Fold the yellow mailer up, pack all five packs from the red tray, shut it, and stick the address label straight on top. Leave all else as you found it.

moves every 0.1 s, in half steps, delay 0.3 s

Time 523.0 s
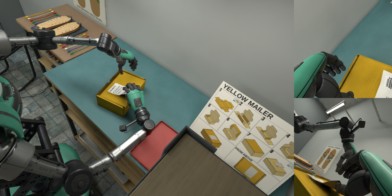C550 R492674406462547580481412543018t515529624i521562626m504562625r487563621l472565609e457669304 L491669441502600502416503445052t515487624i521420625m504420625r488419622l473417610e391642454

hold
hold
Rt501500500
hold
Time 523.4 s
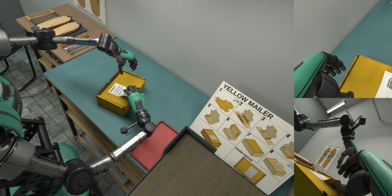C550 R493677406462547580481412543018t515529624i521562626m504562625r487563621l472565609e458669304 L491669441502600502417503445052t515487624i521420625m504420625r488419622l473417610e391642454

L497510480
L490530439
L489544419
L493542427
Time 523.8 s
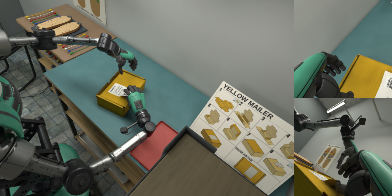C550 R493677406462547580481412543018t515529625i521562626m504562625r487563621l472565609e458668304 L491669441502600502417503445052t515487624i521420625m504420625r488419622l473417610e391642454

L497536450
L498530470
Rt499500500 L495526485
L493520491
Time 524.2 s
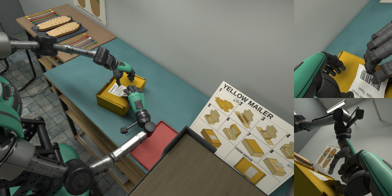C550 R493677406462547580481412543018t515529624i521562626m504562625r487563621l472565609e458668304 L489677426502600502417503445052t515487624i521420625m504420625r488419622l473417610e392647450

L491520495
L493524495
L494526498t501505501
hold
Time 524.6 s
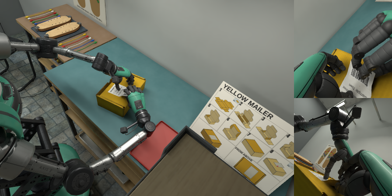C550 R493676406462547580481412543018t515529624i521562626m504562625r487563621l472565609e458668304 L489681423503600502417503445049t514484624i521420625m504420625r488419622l473417610e392649449

L496526501t502508501
Lt502510501
Lt502511502
Rt501501500 Lt502512502
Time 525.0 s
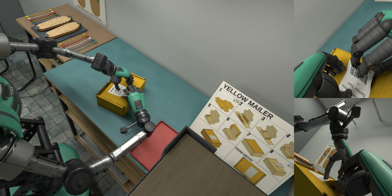C550 R493677406462547580481412543018t514529624i521562626m504562625r487563621l472565609e458668304 L488681422503600501416503445046t514481623i521420625m504420625r488419622l473417610e392650449

Lt503513502
Lt503514501
Lt503515501
Rt500499500 L498528499501500503500t503516501
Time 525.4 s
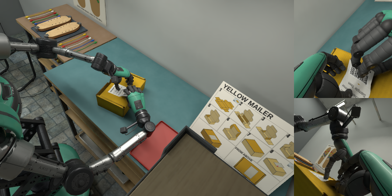C550 R493677406462547580481412543018t515529624i521562626m504562625r487563621l472565609e458668304 L488681422503600501416503445046t514481624i521420625m504420625r488419622l473417610e392650449

L497530501499500504500t503517501
L497530501498500506500t503517501
L495532502500500506500t502518500
L495534502500498506500
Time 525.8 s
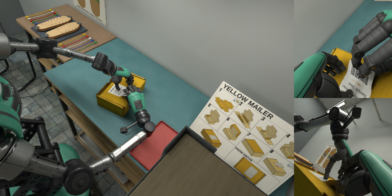C550 R493676406462547580481412543018t515529624i521562626m504562625r487563621l472565609e458668304 L488681423502600500416501445048t515483624i521420625m504420625r488419622l473417610e392649449

Lt499499500i500499501
Lt498490500m500499501
R504502501 Lt498488500i499499502
Lt498487499
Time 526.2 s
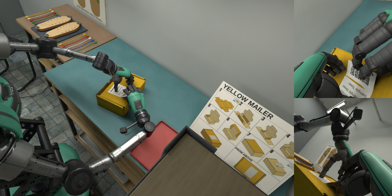C550 R492676406462547580481412543018t515528624i521562626m504562625r487563621l472565609e458669304 L488681423501600499417501445064t517500624i521420624m504420625r488419622l473417610e392649448

Lt499488499
Lt500491500m501500501
Lt500494500
hold
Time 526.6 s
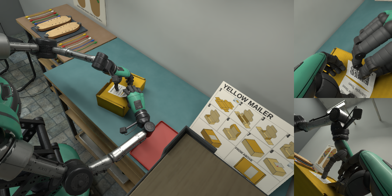C550 R492676406462547580481412543018t515528624i521562626m504562625r487563621l472565609e458669304 L488681423502600500417501445054t515489624i521420625m504419625r488419622l473417610e392650448

L496538505
L495548509498500512500t500498500
R506502500t501501500 L493552508
R508504496 L493552508i499498500
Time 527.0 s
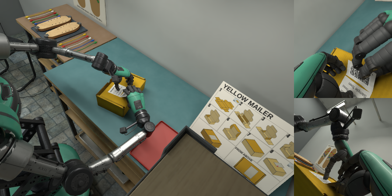C550 R492676406462547580481412543018t515528624i521562626m504562625r487563621l472565609e458669304 L488681423502600500417502445050t515484624i521420626m504419626r488419622l473417610e392650448

R511504493 Lt500499500
R512504491t502501500
R510502489t503501500 Lt500500501
R511502487 Lm500500501
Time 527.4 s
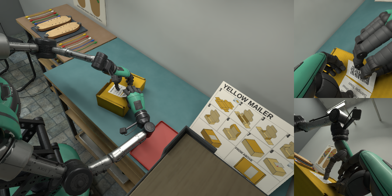C550 R492676405462547580481412543019t514528625i521562626m504562625r487563621l472565609e458668304 L488681423502600499416502445050t515484624i521420625m504419625r488419622l473417610e392650449

R513502488 Lt500501501m499500501
R514502486t504502500
R514500484 L493552508
R516498480t504502499 Lt499502501
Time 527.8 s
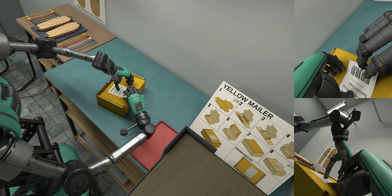C550 R493677404462547580481412543019t513528625i521562626m504562625r487563621l472565609e457669304 L488681423502600499416501445050t516485624i521420625m505420625r488419622l473417610e392650449

R517498483 Lt499502500
R512502491t500501499 Lt499503500
Rt498502500 Li499498501
hold
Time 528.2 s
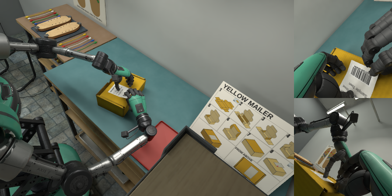C550 R495676401462547580481412542017t517530625i521562626m504562625r487563621l472565609e458668303 L488681423501600499416500446050t515485625i521420625m504420625r488419622l473417610e392650449

Lt500504501i499497501
hold
hold
Lt500505500
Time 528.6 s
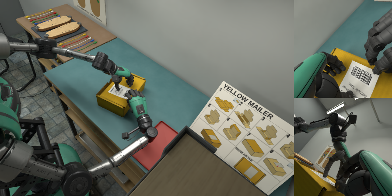C550 R495677400462547580481412543016t516531625i521562626m504562625r487563621l472565609e458668302 L488681423502600499416501445050t515485624i521420625m504420625r488419622l473417610e392650448

hold
R508504507 Lt500506500
R510506508 Li499496501
R508506507
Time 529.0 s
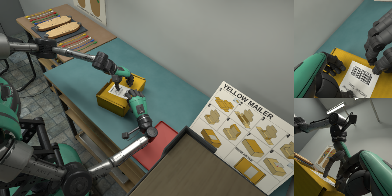C550 R495677400462547580481412543015t515532625i521562626m504562625r487563621l472565609e458668302 L488681423502600499416501445050t515485624i521420625m504420625r488419622l473417610e392650449

Lt500507501
hold
hold
R513494488t500497500i500503500m500503501r500503500l500503500 L493544508501498509500t500508500i500495500m500499500
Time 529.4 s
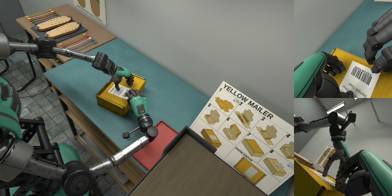C550 R496677401462547580481412543015t515532625i521562626m504562625r487563621l472565609e458668303 L488681423502600499416501445050t515485624i521421625m504420625r488419622l473417610e392650449

R519486473t500491500i500509500m500509501r500508500l500508500 L495536509505498504500
R521482465t500486500i500514500m500514501r500513500l500511500 L497528508507498498500e494502504
R520478463500500500500t500483500i500517500m500514500r500514500l500515500 L499520504508498496500t498508500
R511464457500508500500t500484500i500516500m500515500r500513500l501514500 L497518501508498496500i500502500
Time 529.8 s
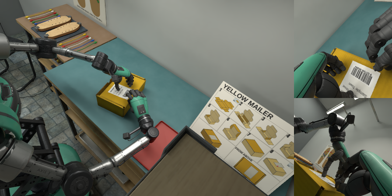C550 R497676398462547580481412543018t515530625i521563626m504564625r487564621l472567609e458668302 L488681423502600500416502445050t516485624i521420626m504420625r488419622l473417610e392650449

R500450449500516500500r500511500l501509500e482496421 L497516501506500496500t497506501i500503500
R492438442500522500500e471494404 L496516501505500498500t497505501i500503500
R489436443502522501500l500502500e460502417 Lt497504501i500502500
R492460465502514501500e470506455 Lt497504500
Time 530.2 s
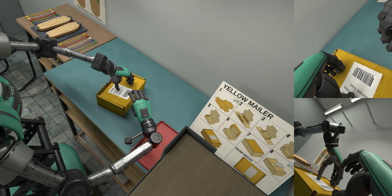C550 R500669390466547581483412544056t515511625i521583626m504582626r487581622l472585610e458667295 L489681424505600503417506445056t516489624i521417626m504419625r488419622l473417610e392649449

R498486489e486504486
Re497502501 Lt497505500
hold
hold
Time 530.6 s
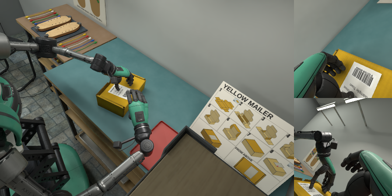C550 R498658380477547585488412545063t515508625i521586626m504585626r487586622l473588610e451666278 L488680423506600504417507445053t516487625i521419626m504419625r488419622l473417610e391649450

hold
Lt497504500
R498500499
hold
Lt496503500
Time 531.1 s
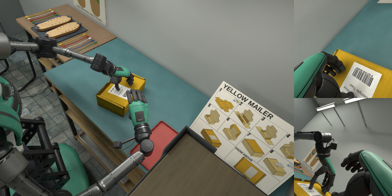C550 R498658380476546585488411545063t515508625i521586626m504585626r487586622l473588610e451666278 L488681423506600504417507444053t515488624i521419626m504419625r488419622l473417610e392649449

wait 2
L496516505
L496512505
L502508501502508501500t496503500
R500500500 L514508490503522499500
L524506486503532499500
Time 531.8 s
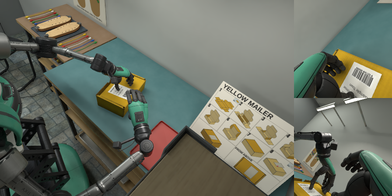C550 R498658380476546585488411545063t515508625i521586626m504585626r487586622l473588610e451666278 L488681423506600504417507445053t515487624i521419626m504419625r488419622l473417610e392649449

L528506481503536499500
L531506479501538498500t503498501
L529504479501538498500t505495501
L527504478501538498500t506493501
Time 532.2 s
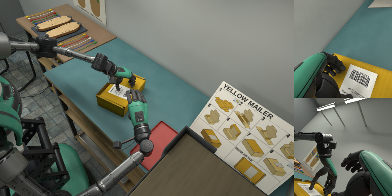C550 R497658380476547585488411545063t515508625i521586626m504585626r487586622l473588610e451666278 L491681421506600503410506456057t510491624i521420626m504419625r488419622l473417610e392648449

L527506478499536497500t507491500
L525506477499536497500t507491500
L523506472501536498500t507491500
L514504469501534498500t506491500
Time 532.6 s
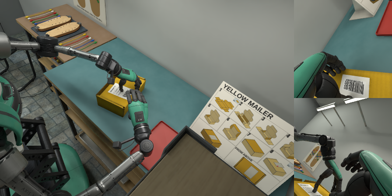C550 R497658380476547585488411545063t515508625i521586626m504585626r487586622l473588610e451666278 L497680416506600502402506483058t510493625i521420626m504419625r488419622l473417610e394647448

L498506465499530497500
L482506474499522497500t505493500
L469506493498512499500
L461508507t503500500
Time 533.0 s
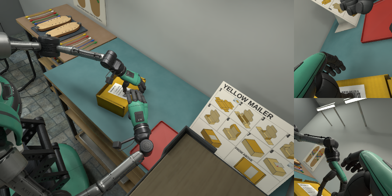C550 R497658380476547585488412545063t515508625i521586626m504585626r487586622l473588610e451666278 L501680411506600501401506509053t514488624i521420626m504419625r488419622l473417610e397645446

L458508516t502504500
L456508520t500507501
L458508521500500500500t498509501
L458508521t497510501
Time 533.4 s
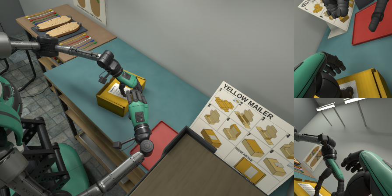C550 R498658379476546585488411545063t515508625i521586626m504585626r487586622l473588610e451666278 L496680408507600499402507519043t518478624i521420626m504419625r488419622l473417610e393647449

L458510521t496510501
L459510523t496510500
L464510529t496510500
L477510534t496510500
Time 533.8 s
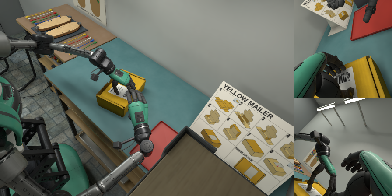C550 R498658379476546585488411545063t515508625i521586626m504585626r487586622l473588610e451666278 L487681412508600499402508519046t519481624i521420626m504419625r488419622l473417610e385648455

L496508539t496509500
L512508543t495507500
L520506544
L526504533t496500500
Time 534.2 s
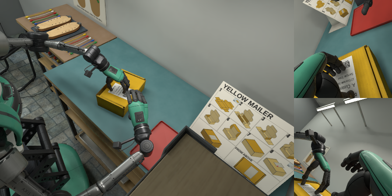C550 R498658379476546585488411545063t515508625i521586626m504585626r487586622l473588610e451666278 L480681417507600499402507519052t517487624i521420626m504419625r488419622l473417610e378649459

L532504516t496497500
L540504500t497494500
L543502488t498491501
L542502484t500490501
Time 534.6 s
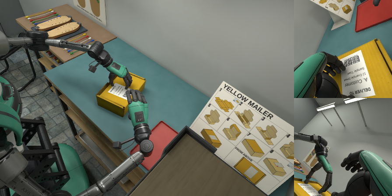C550 R498658380476547585488411545063t515508625i521586626m504585626r487586622l473588610e451666278 L484681424506600499402506519061t515495624i521420626m504419625r488419622l473417610e379648459

L542502484t502490500
L543502482t503490500
L543502482
L543502482t503493500
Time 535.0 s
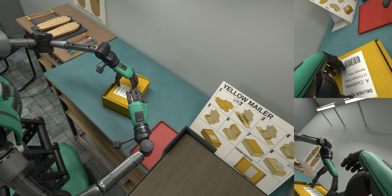C550 R498658380476547585488412545063t515508625i521586626m504585626r487586622l473588610e451666278 L492681423506600499402506519058t511492625i521420626m504419625r488419622l473417610e387647455

L541502481
L533502485t503496500
hold
L504500499t502499500
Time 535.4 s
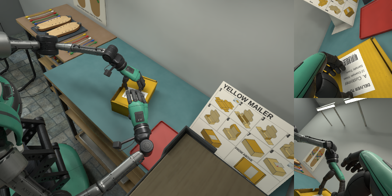C550 R498658380476547585488412545063t515508625i521586626m504585626r487586622l473588610e451666278 L501681419506600499402506519051t513486625i521420626m504419625r488419622l473417610e395645449

Lt502500500
hold
L500496500500500500500t501505500i500496500m500497500r500496500l500497500
R500500500 L500488500t501512500i500492500m500492500r500491500l500495500
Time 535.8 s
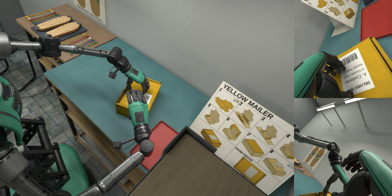C550 R498658380476547585488411545063t515508625i521586626m504585626r487586622l473588610e451666278 L505681416506600499402506520049t515483625i521420626m504419625r488419622l473417610e398645446

L502484490500502500500t499512500
L503490474501504503500t499507500
L507496458501506504500t499502500l500497499
L512496449501506504500
